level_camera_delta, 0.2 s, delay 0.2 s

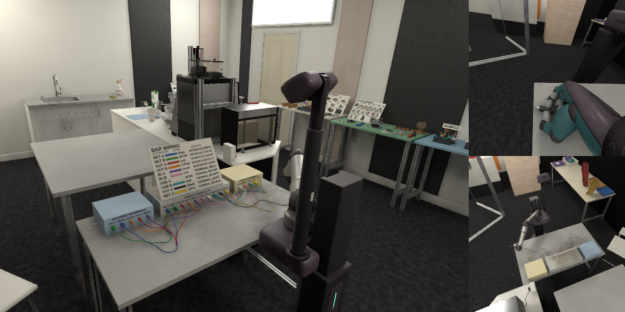R 511 904 1641, 45 88 12, 27 0 -96, 0, tips 17 34 106, 19 56 108, 7 43 68, -10 40 61, -21 40 55. Base. Camera 901, 1 34 94, 100 -4 0

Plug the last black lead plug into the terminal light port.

R500481498500500500499t501507496i501492495m500500495r500501496l500501497
